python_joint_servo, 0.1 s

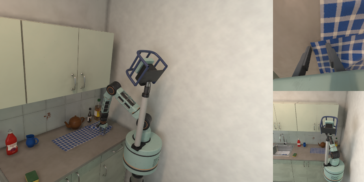R joints -20 49 -17 117 38 20 54, 493 52 926, -1 0 -100, 99 16 -1, 39. Torso joints 293. Camera -643 1193 1982, 53 -79 -31, -79 -59 14
arm.servo_j([-0.356, 0.848, -0.290, 2.037, 0.659, 0.353, 0.944])
arm.gripper.move(0.039)
torso.move(0.293)

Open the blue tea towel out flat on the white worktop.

arm.servo_j([-0.334, 0.884, -0.262, 2.024, 0.675, 0.322, 0.929])
